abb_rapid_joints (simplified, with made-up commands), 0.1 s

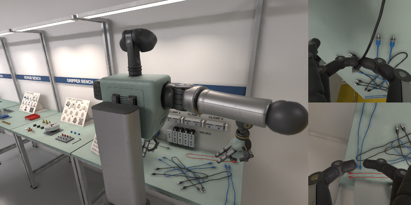R joints 86 114 -101 136 -73 -10 0, 243 -468 219, 8 3 -100, -35 94 0, 11, tips 0 -15 129, 23 102 130, 0 13 130, -23 102 130. L joints 86 26 -127 123 -47 -16 -28, 295 77 98, -13 -17 -98, 90 -44 -4, 4, tips 0 12 129, 23 -77 145, 0 -10 131, -23 -87 141. Torso joints 924. Base. Camera -594 -458 793, 83 47 -31, 48 -88 -5
T_ROB_R: MoveAbsJ [85.6,114.0,-101.4,136.0,-72.9,-10.0,-0.4], v10, fine, tool0;
T_ROB_R: g_MoveTo 10.8;
T_ROB_R: Set_thumb [0.0,-15.0,128.6];
T_ROB_R: Set_index [23.0,102.0,129.7];
T_ROB_R: Set_middle [0.0,13.5,130.4];
T_ROB_R: Set_ring [-23.0,102.1,129.7];
T_ROB_L: MoveAbsJ [85.8,26.3,-127.2,123.2,-47.3,-16.0,-28.3], v10, fine, tool0;
T_ROB_L: g_MoveTo 3.7;
T_ROB_L: Set_thumb [0.0,11.7,128.7];
T_ROB_L: Set_index [23.0,-77.5,145.2];
T_ROB_L: Set_middle [0.0,-9.6,130.5];
T_ROB_L: Set_ring [-23.0,-86.8,141.4];
Set_torso [924.2];
Set_base [0.0,0.0,0.0];

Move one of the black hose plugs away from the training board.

T_ROB_R: g_MoveTo 11.4;
T_ROB_R: Set_thumb [0.0,-14.7,128.5];
T_ROB_R: Set_index [23.0,103.5,129.2];
T_ROB_R: Set_middle [0.0,13.2,129.9];
T_ROB_R: Set_ring [-23.0,103.5,129.1];
T_ROB_L: MoveAbsJ [85.9,24.5,-128.1,125.2,-48.2,-16.4,-33.7], v150, fine, tool0;
T_ROB_L: g_MoveTo 0.0;
T_ROB_L: Set_thumb [0.0,5.9,125.6];
T_ROB_L: Set_index [23.0,-77.2,145.4];
T_ROB_L: Set_middle [0.0,-0.5,125.4];
T_ROB_L: Set_ring [-23.0,-86.5,141.6];
Set_base [0.1,0.0,0.0];
